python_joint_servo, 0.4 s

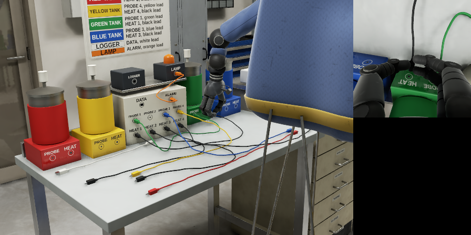R joints 90 59 -124 86 -50 -9 32, 780 -612 42, 18 -11 -98, 9 99 -10, 4, tips 0 -15 159, 15 10 160, -15 13 161. Torso joints 851. Base. Camera -270 896 575, 62 -73 -28, -77 -64 -3
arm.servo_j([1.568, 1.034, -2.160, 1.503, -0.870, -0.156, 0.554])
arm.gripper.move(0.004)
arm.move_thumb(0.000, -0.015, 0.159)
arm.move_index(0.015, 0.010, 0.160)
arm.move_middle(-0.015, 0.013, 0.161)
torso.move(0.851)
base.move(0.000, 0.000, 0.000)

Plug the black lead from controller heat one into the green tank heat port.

arm.servo_j([1.563, 1.034, -2.156, 1.495, -0.850, -0.170, 0.546])
arm.gripper.move(0.000)
arm.move_thumb(0.000, -0.008, 0.154)
arm.move_index(0.015, 0.006, 0.157)
arm.move_middle(-0.015, 0.005, 0.157)
